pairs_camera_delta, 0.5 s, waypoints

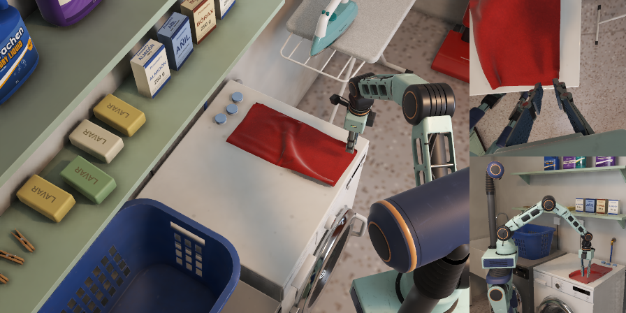R 374 -42 1881, 4 55 83, 37 -78 50, 26. Camera 2478, -4 -55 -83

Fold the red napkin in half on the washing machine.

position x=-19 y=+27 z=-6 rotation rx=-1.1 ry=-18.8 rz=-28.2
